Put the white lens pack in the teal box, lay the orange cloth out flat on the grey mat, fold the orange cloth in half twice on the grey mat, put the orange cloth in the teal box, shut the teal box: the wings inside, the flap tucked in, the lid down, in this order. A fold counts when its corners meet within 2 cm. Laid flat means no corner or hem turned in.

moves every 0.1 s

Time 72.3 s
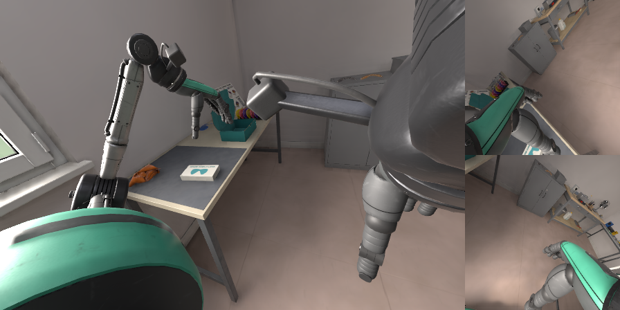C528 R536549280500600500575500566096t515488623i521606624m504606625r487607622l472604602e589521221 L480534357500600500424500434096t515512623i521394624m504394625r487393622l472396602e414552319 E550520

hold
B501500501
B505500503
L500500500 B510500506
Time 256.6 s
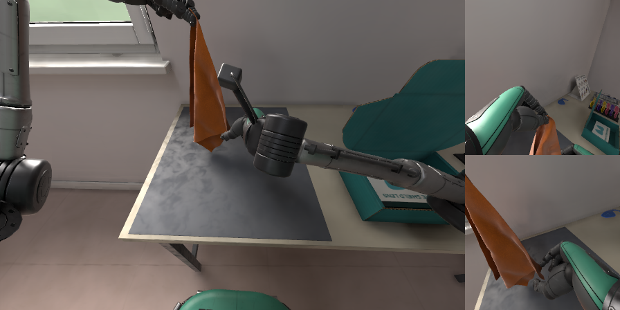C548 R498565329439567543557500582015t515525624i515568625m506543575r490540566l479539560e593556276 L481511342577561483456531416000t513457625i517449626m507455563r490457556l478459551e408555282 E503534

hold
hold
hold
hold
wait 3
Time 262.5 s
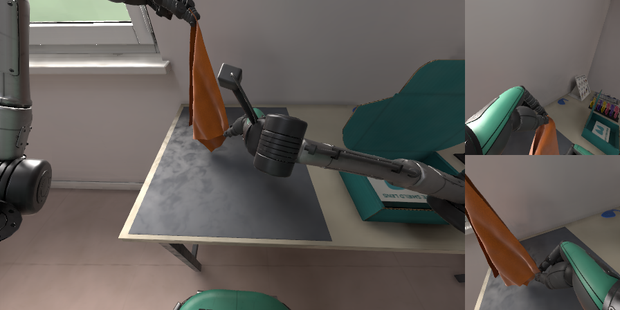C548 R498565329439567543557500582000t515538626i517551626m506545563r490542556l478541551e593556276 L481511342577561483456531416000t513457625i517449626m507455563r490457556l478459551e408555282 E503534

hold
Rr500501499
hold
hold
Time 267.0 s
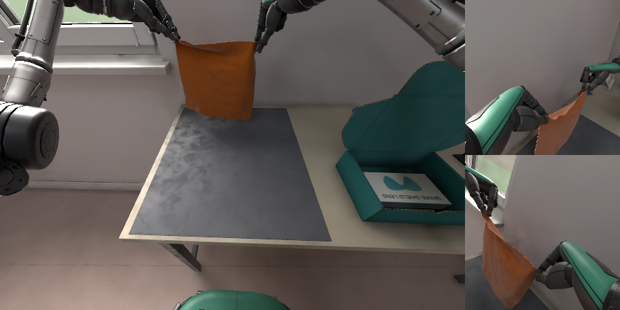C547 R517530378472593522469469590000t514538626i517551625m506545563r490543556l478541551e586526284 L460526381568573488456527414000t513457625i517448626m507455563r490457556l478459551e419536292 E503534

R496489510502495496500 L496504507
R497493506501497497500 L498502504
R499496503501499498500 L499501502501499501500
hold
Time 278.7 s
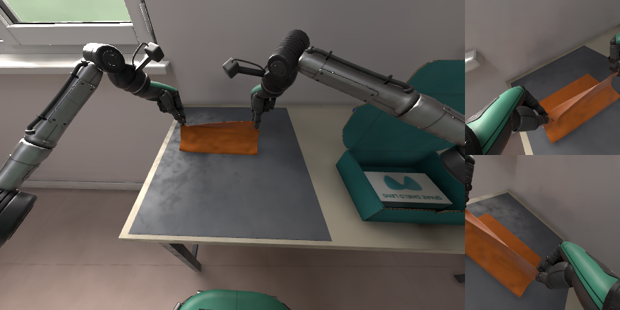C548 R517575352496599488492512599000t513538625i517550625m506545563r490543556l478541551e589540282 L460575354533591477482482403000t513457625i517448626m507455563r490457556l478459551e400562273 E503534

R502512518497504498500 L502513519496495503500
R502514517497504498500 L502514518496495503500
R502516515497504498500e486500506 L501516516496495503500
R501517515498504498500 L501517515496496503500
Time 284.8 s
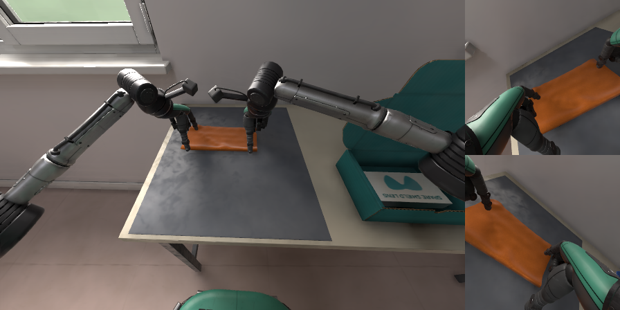C548 R513588347499599486504514599070t515488623i515603624m506544574r490541566l478539559e585543284 L466588349521597486496486401071t515512623i515395624m507457574r490460566l479461560e401566271 E503534

R500508500 L501508500
R500506500 L501506500
R500504500 L501504499
L500503499
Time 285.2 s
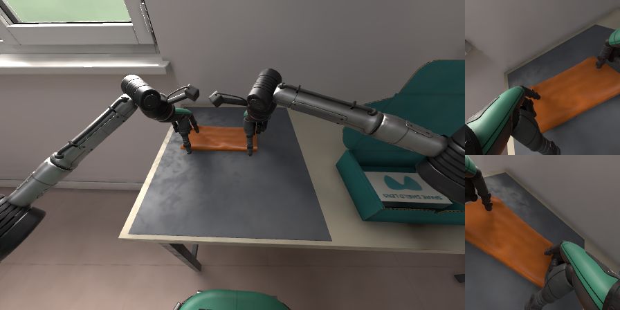C548 R512591347499599485504515599070t515488623i515603624m506544574r490541566l478539559e585544284 L466591349521597486496486401071t515512623i515395624m507457574r490460566l479461560e401567271 E503534

hold
hold
hold
hold
hold
R500500500
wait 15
R500502499 L500502500
R500504499 L500504500
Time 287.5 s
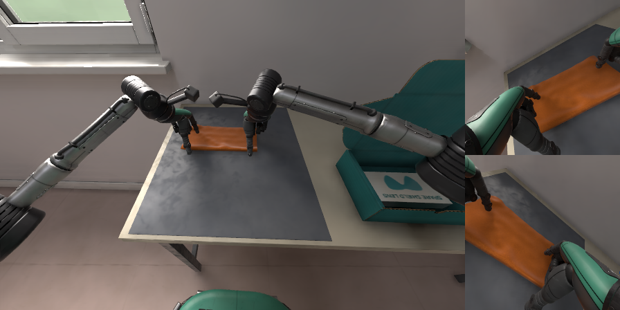C548 R512591347499599486504515599070t515488623i515603624m506544574r490541566l478539559e585544284 L466591349521597486496486401071t515512623i515395624m507457574r490460566l479461560e401567270 E503534

R500504500
L501501499
hold
R500500499
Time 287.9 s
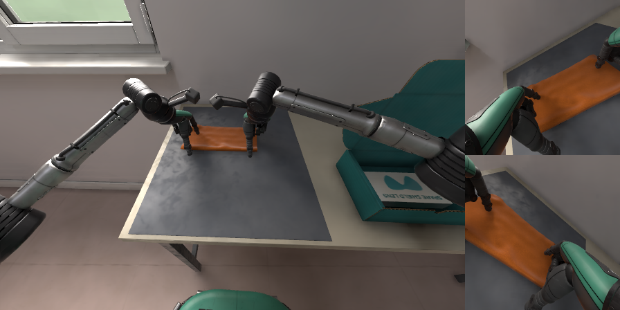C548 R512592347499599485504515599070t515488623i515603624m506544574r490541566l478539559e585545284 L466592349521597486496486401071t515512623i515395624m507457574r490460566l479461560e401567270 E503534

R500501498 L500500497
R500501498 L500501495
R500500498 L500501494
R500500498 L500500494
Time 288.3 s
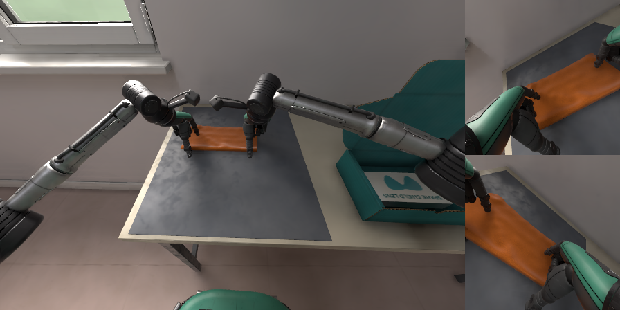C548 R512592346499599485504515599070t515488623i515603624m506544574r490541566l478539559e585545283 L466593347521597486496486401071t515512623i515395624m507457574r490460566l479461560e400568269 E503534

R500500498 L499500494
R500500498 L499500494
R500500498 L500500494
R500500498 L500500495
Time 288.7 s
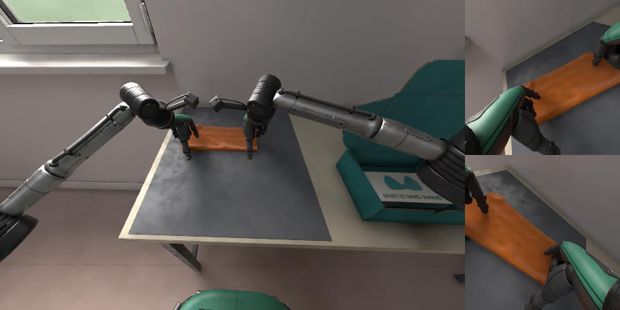C548 R512593345499599485504515599070t515488623i515603624m506544574r490541566l478539559e586545283 L466593345521597486496486401071t515512623i515395624m507457574r490460566l479461560e399568268 E503534

L500500497
R500500499
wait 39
R500500500
R500501500 L500501499
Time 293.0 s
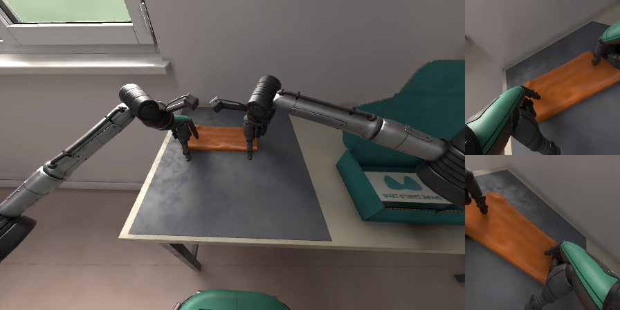C548 R512593345499599485504515599070t515488623i515603624m506544574r490541566l478539559e586545283 L466593344521597486496486401071t515512623i515395624m507457574r490460566l479461560e398568267 E503534

L500502499
R500501499i501503499
L501501500
R500501500
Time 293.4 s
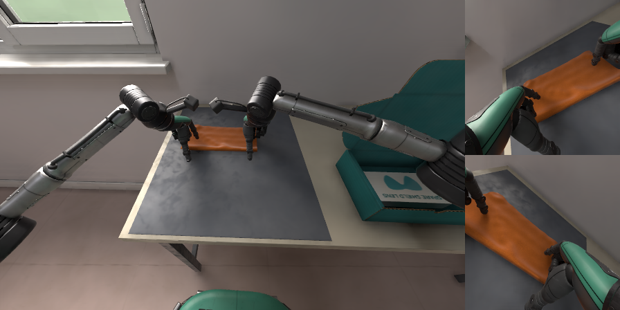C548 R512593345499599486504514599071t515488623i515604624m506544574r490541566l478539559e586546283 L466593344521597486496487401072t515512623i515394623m507457574r490460566l479461560e398568267 E503534

Ri501503499 L500501500i501500500
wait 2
Ri500503499
Ri500503499
Ri500503499
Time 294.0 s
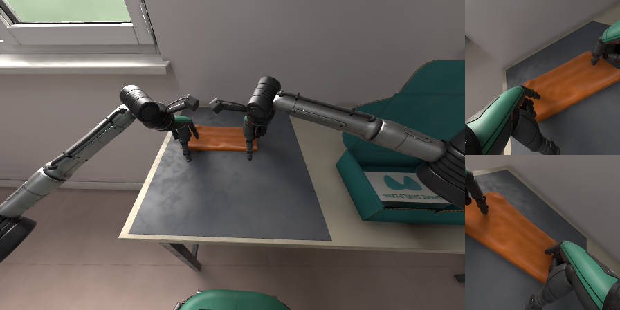C548 R512593345499599486504514599072t515488623i515607623m506544574r490541566l478539559e586546283 L466593344521597486496487401072t515512623i515394623m507457574r490460566l479461560e398568267 E503534

Li501502500
Li501503501
Li501505501
Li500506502
Li500507502
Ri501500500 Li500508502
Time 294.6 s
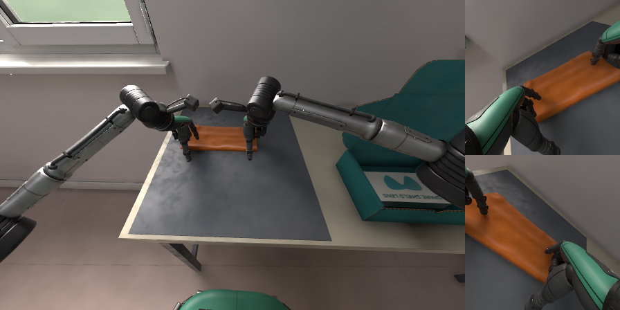C548 R512593345499599486504514599072t515488623i515607623m506544574r490541566l478539559e586546283 L466593344521597486496487401070t515512623i516398624m507457574r490460566l479461560e398568267 E503534

Li500509502
Li500508502
Ri500499500 Li500508502
Li500507502
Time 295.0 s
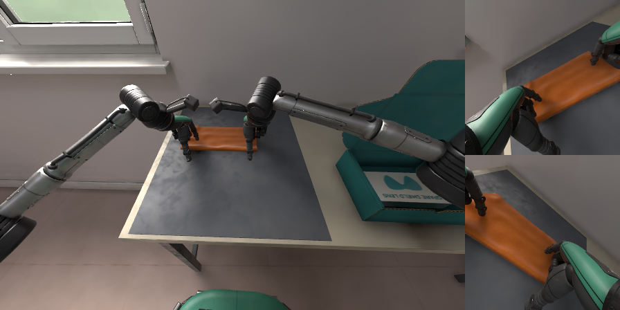C548 R512593345499599486504514599072t515488623i516607623m506544574r490541566l478539559e586546283 L466593344521597486496487401067t515512623i516403626m507457574r490460566l479461560e398568267 E503534

hold
hold
Ri500498501 L500502499499500501500
hold
Li500503500
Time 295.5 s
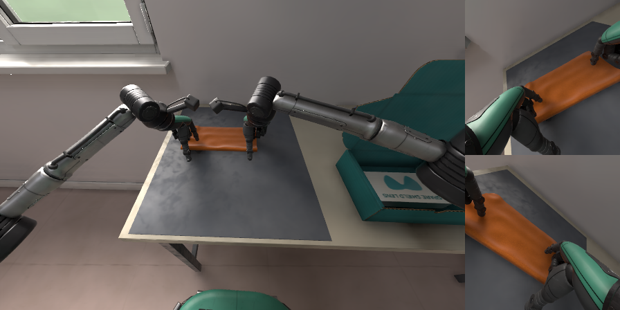C548 R512593345499599486504514599072t515488623i515607623m506544574r490541566l478539559e586546283 L466593344520597487496487401067t515512623i516404626m507457574r490460566l479461560e398568267 E503534

Ri500497501 Li499503500
Li499502500
hold
Ri500497500
Ri500497501
Ri500496501
Ri500495502
Ri500494502 L500501499
R500500499i500494502 L499501497
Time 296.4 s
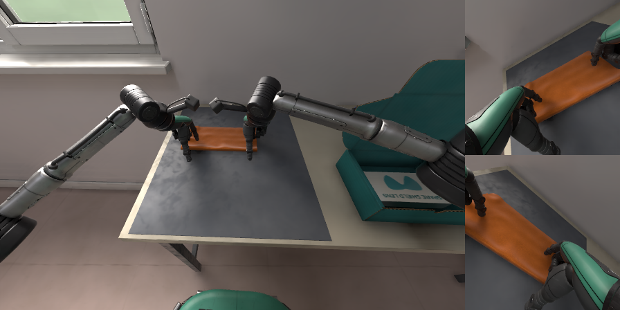C548 R512593345499599486504514599070t515488623i515603624m506544574r490541566l478539559e586546283 L466593344520597487496487401067t515512623i515403626m507457574r490460566l479461560e398568267 E503534

R500501498i500494501 L499501495i500503501
R500501498i500495501 L499500493
R500500498 L499500493i500504501
R500500497i500496501 L500500494
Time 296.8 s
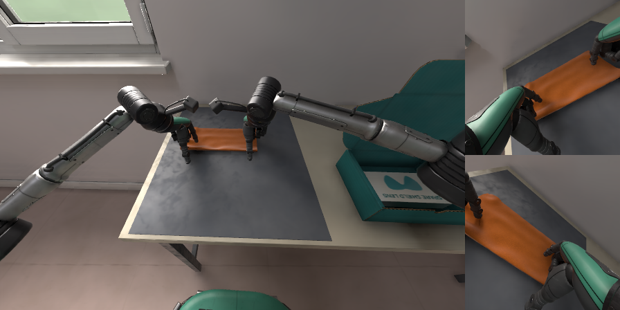C548 R512593344499599486504514599068t515488623i515599625m506544574r490541566l478539559e586546283 L466593342520597486496487401067t515512623i515404626m507457574r490460566l479461560e397568266 E503534

L500500494i500502500
R500500498i500497501 L500500494i500501500
L500500495i499500500
Li500499500
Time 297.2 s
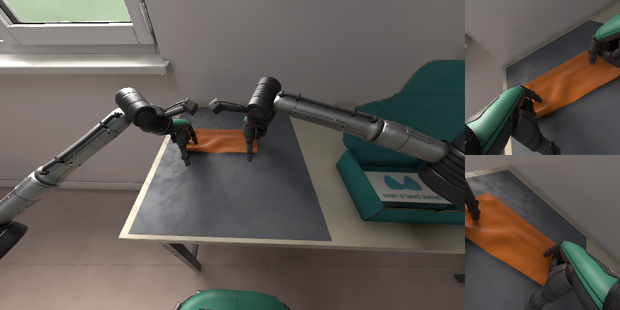C548 R512593344499599486504514599067t515488623i515597626m506544574r490541566l478539559e586546283 L466593339520597486496487401067t515512623i515405626m507457574r490460566l479461560e396568265 E503534

hold
Ri501498500
Ri501499500 Li500499499
hold
Li500498499
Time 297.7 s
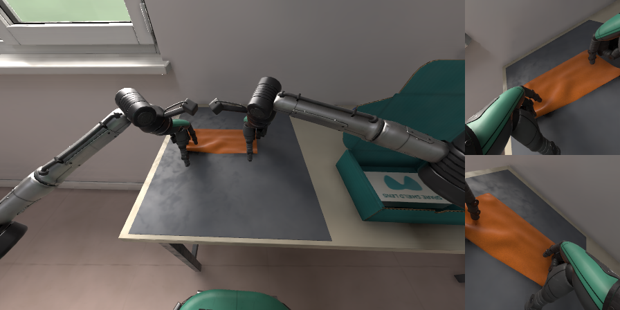C548 R512593344499599486504514599067t515488623i516597626m506544574r490541566l478539559e586546283 L466593339520597486496486401067t515512623i515403625m507457574r490460566l479461560e396568265 E503534

Li500499500
hold
Li500501501
hold
Li500502500
Li500501500
hold
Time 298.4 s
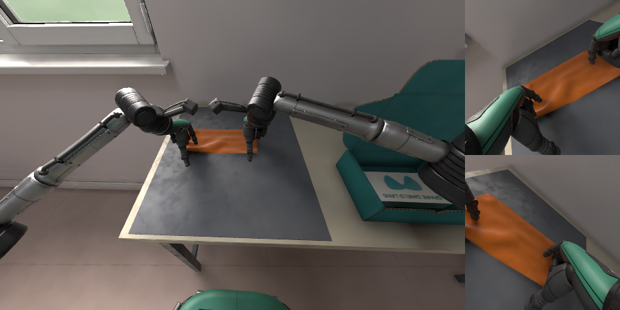C548 R512593344499599486504514599067t515488623i516597626m506544574r490541566l478539559e586546283 L466593339520597486496486401067t515512623i515404626m507457574r490460566l479461560e396568265 E503534

Li500499500
hold
Ri500499500
hold
hold
Li500499500
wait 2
Ri500498501 Li500499499
Li500498499
hold
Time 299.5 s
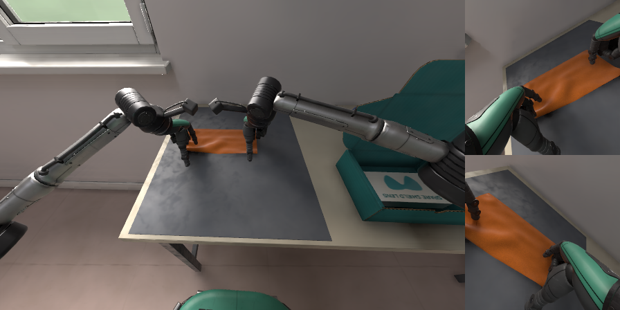C548 R512593344499599486504514599067t515488623i515596626m506544574r490541566l478539559e586546283 L466593339520597486496486401068t515512623i515403625m507457574r490460566l479461560e396568265 E503534

Li500495499
Ri500499500 Li500494499
Ri500500499 Li500493498
hold
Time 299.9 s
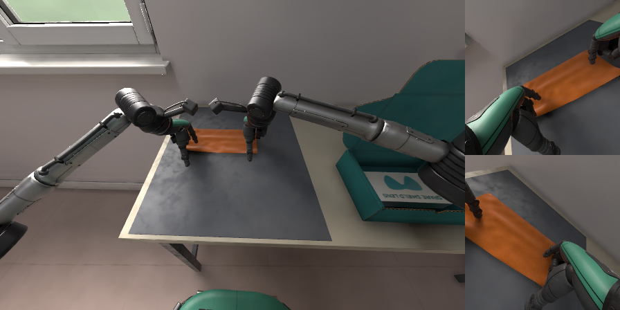C548 R512593344499599486504514599067t515488623i515596626m506544574r490541566l478539559e586546283 L466593339520597486496486401071t515512623i515396624m507457574r490460566l479461560e396568265 E503534

Ri500501500 Li500498499
Li500499500
Ri500499501
hold
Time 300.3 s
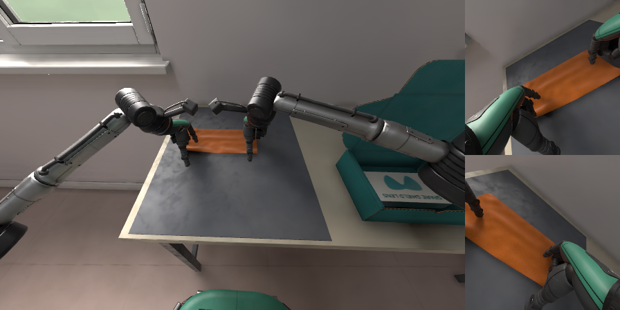C548 R512593344499599486504514599067t515488623i515596626m506544574r490541566l478539559e586546283 L466593339520597486496486401071t515512623i515394624m507457574r490460566l479461560e396568265 E503534

hold
Ri501501500
Ri501502499
hold
Ri500503499
hold
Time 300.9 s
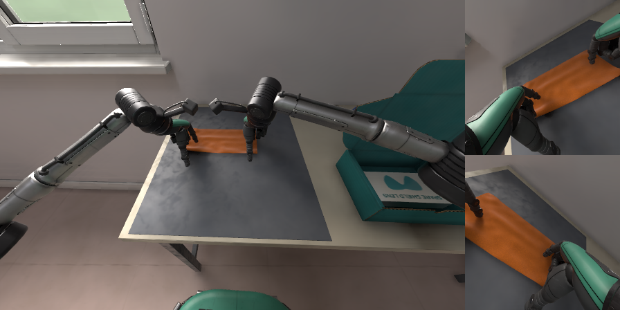C548 R512593344499599486504514599068t515488623i516598626m506544574r490541566l478539559e586546283 L466593339520597486496486401071t515512623i515394624m507457574r490460566l479461560e396568265 E503534

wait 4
Ri500500499
Ri500499500
hold
hold
Ri500498501
hold
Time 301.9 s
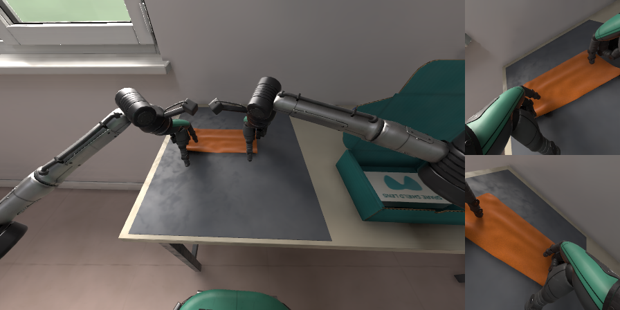C548 R512593344499599486504514599068t515488623i516598625m506544574r490541566l478539559e586546283 L466593339520597486496486401071t515512623i515394624m507457574r490460566l479461560e396568265 E503534

hold
Ri500498500
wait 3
R500500499
Ri500498501
hold
